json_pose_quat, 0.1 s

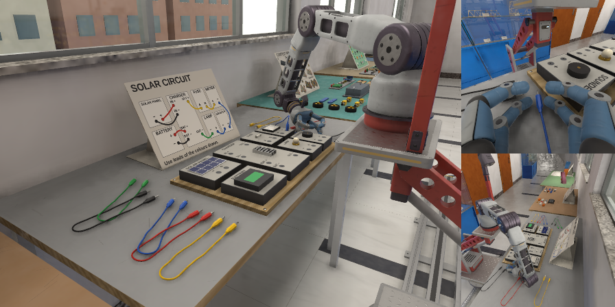R 534 -251 34, -79 50 -35, 53 85 1, 22, tips 18 -20 130, 18 18 128, -18 18 146, -18 -18 146. Base. Camera 128 991 451, 51 -78 -37, -84 -54 -1
{"arm": {"position": [0.534, -0.251, 0.034], "rotation": [0.546, -0.226, -0.791, -0.159], "gripper": 0.022, "thumb": [0.018, -0.020, 0.130], "index": [0.018, 0.018, 0.128], "middle": [-0.018, 0.018, 0.146], "ring": [-0.018, -0.018, 0.146]}, "base": [0.000, 0.000, 0.000]}

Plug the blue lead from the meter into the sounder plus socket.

{"arm": {"position": [0.533, -0.254, 0.033], "rotation": [0.546, -0.226, -0.791, -0.158], "index": [0.018, 0.017, 0.128], "middle": [-0.018, 0.020, 0.148]}}
